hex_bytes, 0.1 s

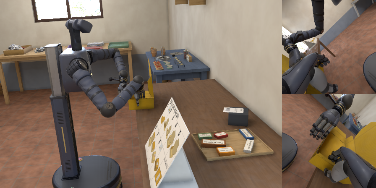R -66 696 1933, 1 100 0, -4 0 100, 18, tips 15 33 123, 21 66 125, 4 66 124, -12 69 121, -28 63 109. L -185 705 2052, 3 96 -26, 5 26 96, 72, tips 15 -3 124, 21 -90 125, 4 -91 125, -12 -92 122, -28 -93 108. Base. Camera 1517, -2 31 95, 100 6 0

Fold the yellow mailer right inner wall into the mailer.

800800800800800800F6980080E7F38008008008008008008007F17F58008008008008008008008008003ED800800800800800800800800800800800800800800800800800800
